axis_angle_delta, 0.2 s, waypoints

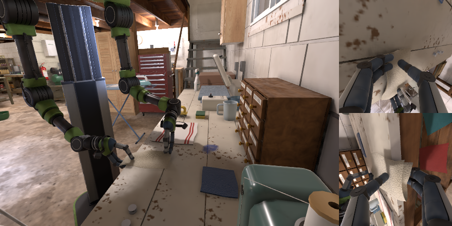R 453 60 840, 58 58 -57, -41 -41 -82, 28, tips 0 -23 145, 12 22 147, -12 22 147. L 537 215 878, 40 -41 -82, 58 -58 57, 9, tips 0 13 145, 12 -12 147, -12 -12 146. Camera 1137 -127 1278, -81 49 -31, 53 85 -5

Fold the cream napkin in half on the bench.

right position: -0.3 -0.4 0.4; rotation: 0.78 -0.62 -0.05 0.1; gripper: 1.3; thumb: 0.0 0.8 0.0; index: 0.0 -0.8 0.0; middle: 0.0 -0.8 0.0
left position: -0.2 0.1 -1.8; rotation: -0.29 -0.95 -0.12 0.2; gripper: 0.8; thumb: 0.0 0.0 0.1; index: 0.0 0.0 0.0; middle: 0.0 0.1 0.0
